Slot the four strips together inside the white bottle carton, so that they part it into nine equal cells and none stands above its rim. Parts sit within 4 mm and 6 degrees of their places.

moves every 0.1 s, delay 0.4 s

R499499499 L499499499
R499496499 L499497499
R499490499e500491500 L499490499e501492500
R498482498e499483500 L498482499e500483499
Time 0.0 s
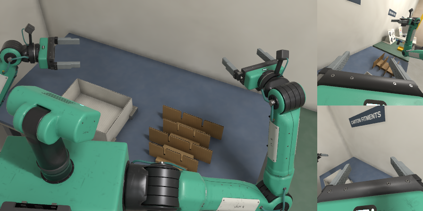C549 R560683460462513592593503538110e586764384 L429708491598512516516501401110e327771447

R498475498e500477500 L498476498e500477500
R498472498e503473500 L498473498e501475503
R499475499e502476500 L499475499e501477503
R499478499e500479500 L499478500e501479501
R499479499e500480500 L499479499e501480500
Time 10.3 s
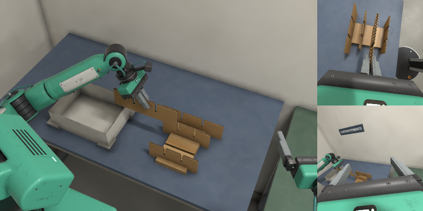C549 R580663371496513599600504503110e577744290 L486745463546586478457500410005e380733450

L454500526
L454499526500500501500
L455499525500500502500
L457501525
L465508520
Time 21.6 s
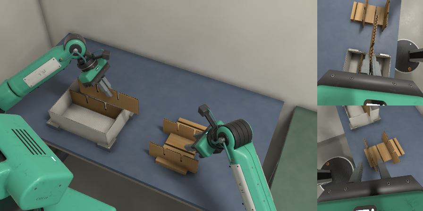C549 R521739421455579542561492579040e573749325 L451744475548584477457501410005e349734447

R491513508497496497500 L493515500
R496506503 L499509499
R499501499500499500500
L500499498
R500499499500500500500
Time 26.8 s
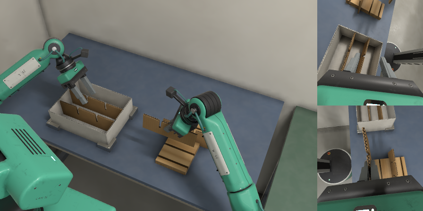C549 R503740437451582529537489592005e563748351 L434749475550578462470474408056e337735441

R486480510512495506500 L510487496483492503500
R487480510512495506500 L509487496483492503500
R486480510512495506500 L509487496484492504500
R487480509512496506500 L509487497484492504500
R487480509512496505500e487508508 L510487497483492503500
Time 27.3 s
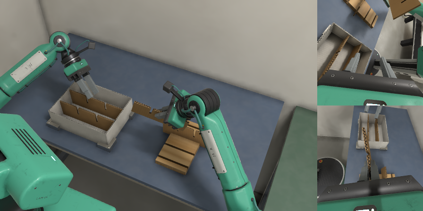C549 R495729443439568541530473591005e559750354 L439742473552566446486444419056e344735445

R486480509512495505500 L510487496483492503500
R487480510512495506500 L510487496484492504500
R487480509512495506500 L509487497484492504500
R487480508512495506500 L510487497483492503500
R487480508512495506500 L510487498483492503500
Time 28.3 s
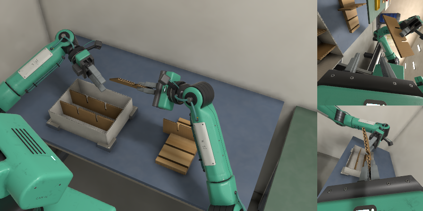C549 R480708454419532550524440577005e547756363 L450729471565532431514406469056e351736446

R493487504508497504500 L510486498483492504500
R495490503506498503500 L510487498483491503500
R496493501504499502500 L510488498483491503500
L510487499483492503500
R500498499 L510487499483492504500
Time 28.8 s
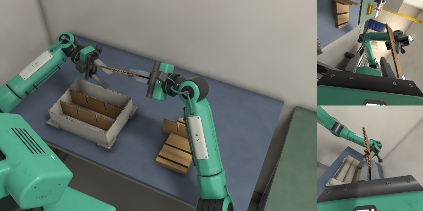C549 R474699459413515548524428565005e539757368 L455722471573515433524403503056e351738445

L510487499483492504500
L510488499484492503500e499506497
R500499498 L509489499485493503500
L508490499487494503500
L506492499490495502500
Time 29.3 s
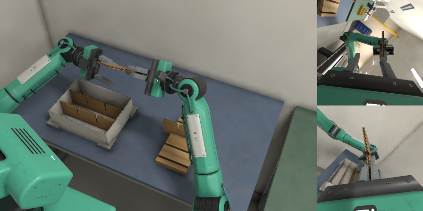C549 R473697460412510547525426562005e537758370 L461716472582500443527412538056e349741443

L504495499493496501500
L502497499
hold
hold
hold
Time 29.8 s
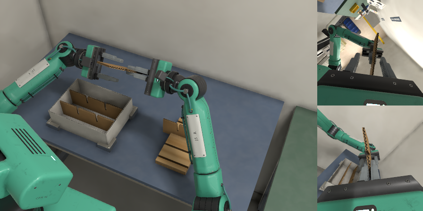C549 R473697460412510547525426562005e537758370 L465711472588492454525425561056e347742442

R500499498500499500500
hold
hold
L500498498
hold
hold
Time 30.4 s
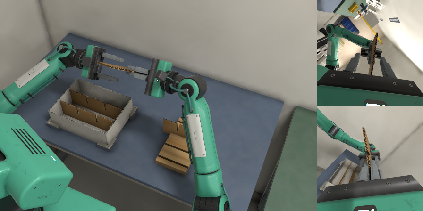C549 R473697460412510546524426563005e537758370 L465711472589491455524426563056e346742442

L501499498
L501498498500500500484
L501493495
L503487492499499501500
L508483488
L513483486
L516489487
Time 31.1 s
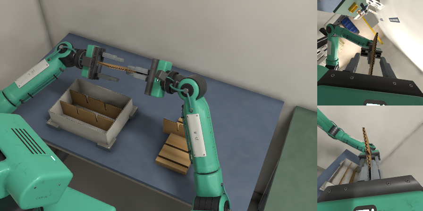C549 R473697460412510546524426563005e537758370 L465710472589491455524426563047e346742442

L517494489
R501499499 L514498492
L509498494
L504498496
hold
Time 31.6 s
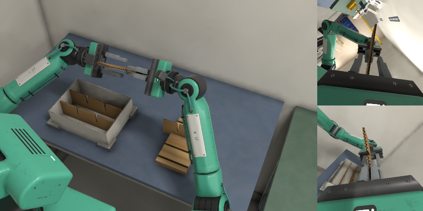C549 R473697460412510546524426563005e537758370 L470703467589491456524427564040e348740444

L500499498
L500499498500500500460
hold
hold
hold
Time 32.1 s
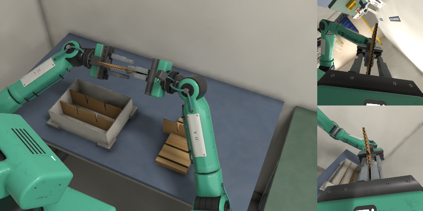C549 R473697460412510546524426563005e537758370 L475703465589491456524427564040e351740445

L500499498500500500500
hold
L500499498500500500500
hold
hold
R500499499500501500535
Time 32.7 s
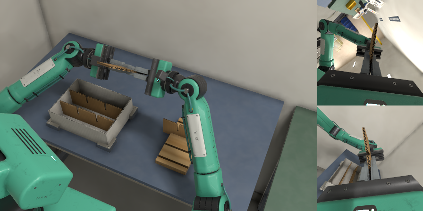C549 R473697460412510546524426563005e537758370 L475703465589491456524427564005e350740444

hold
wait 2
R500499498 L500499499
hold
R504499496 L496500501
R512498492 L488500505
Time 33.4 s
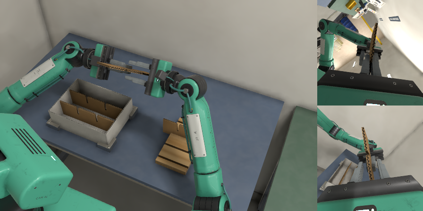C549 R473697460412510547525426563040e537758370 L475703465589491456524427564005e350740444

R521497487e508502492 L478502510501500501500
R530496483e513502488 L468505514502500502500
R534503483497501498500e518500485 L467508514506501504500
R533515489491503496500 L475511510511502507500
R528524496487505495500 L484514506515502510500
R521530501485506494500 L488515504516502511500
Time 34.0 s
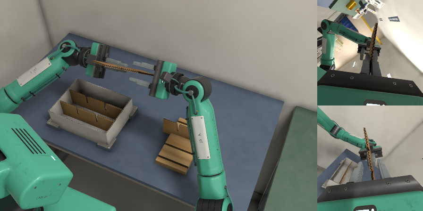C549 R478696457412510547525426563040e539758368 L469703467590492456524427564005e347739444

R517531503485506493500 L488514504515502511500
R516531504485506493500 L488513505515501511500
R516531504485506493500 L488514505516501511500
R516531503485506493500 L488514504516502511500
R516531503484506493500e506493499 L488514504515502511500
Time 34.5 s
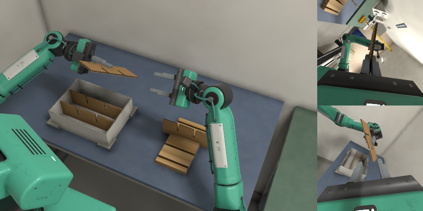C549 R494706454417525550524436573040e550757359 L457710473588513454537420547005e339732444

R517531503484507493500 L488513505515502510500
R517530503485507493500 L487513506516502510500
R517530502485506493500 L487513505516502511500
R516530502485506493500 L487513505515501511500
R517531502485507493500 L487513506515501511500
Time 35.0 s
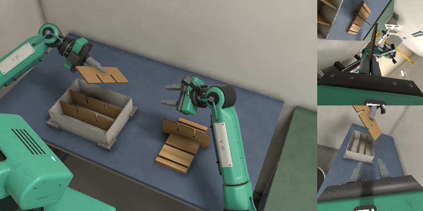C549 R502723456427549548527456586040e555753356 L450718476581543460554419522005e335724445

R517530502485507493500 L487513506515502511500
R517529501485506493500 L487512506515502511500
R515527501486505494500 L487512507516502510500
R513524501487505495500e495496510 L487511506516502510500
R511519500490504495500 L487511506515502511500
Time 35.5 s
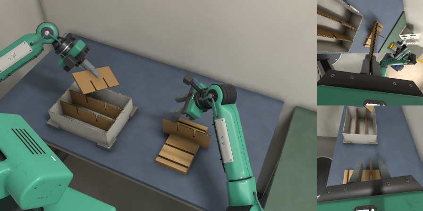C549 R511741459440570539534478592040e558748357 L443726480568568473570429498005e332718445

R508512500493503496500 L486511507515501511500
R504507499496502498500 L486510507516501510500
R501502499 L487511506515502510500
L487510506515502511500
L487510507516502511500
